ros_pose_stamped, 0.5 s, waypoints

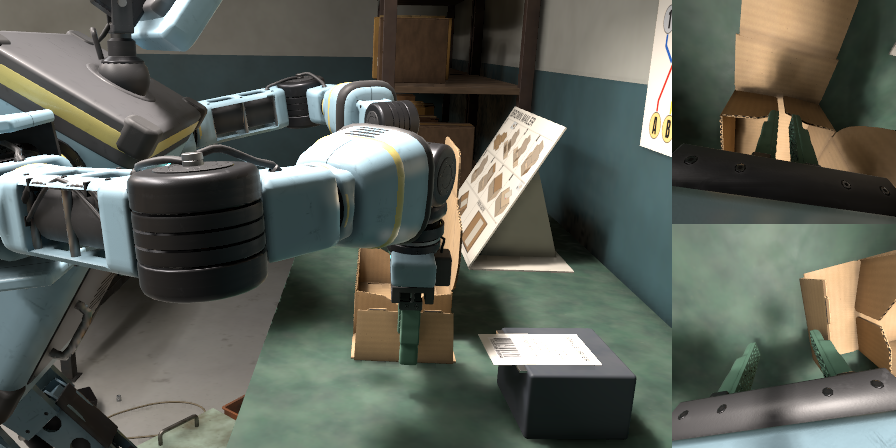R 516 -211 913, 0 7 -100, 7 100 7, 64. L 538 116 929, 9 -11 -99, 99 -6 10, 15. Base. Camera 422 -941 1253, 1 97 -26, 100 0 1
right_pose: {position: {x: 0.5158, y: -0.2113, z: 0.9134}, orientation: {x: -0.034, y: -0.999, z: -0.036, w: 0.000}}
right_gripper: {position: 0.0638}
left_pose: {position: {x: 0.5379, y: 0.1158, z: 0.9293}, orientation: {x: 0.729, y: 0.681, z: -0.004, w: 0.073}}
left_gripper: {position: 0.0147}
base: {forward: 0.0000, left: 0.0000, turn_left: 0.000}

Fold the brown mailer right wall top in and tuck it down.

right_pose: {position: {x: 0.5170, y: -0.2057, z: 0.9013}, orientation: {x: -0.033, y: -0.998, z: -0.052, w: -0.015}}
right_gripper: {position: 0.0643}
left_pose: {position: {x: 0.5399, y: 0.1165, z: 0.9191}, orientation: {x: 0.729, y: 0.681, z: -0.007, w: 0.069}}
left_gripper: {position: 0.0170}
base: {forward: -0.0001, left: -0.0001, turn_left: 0.000}
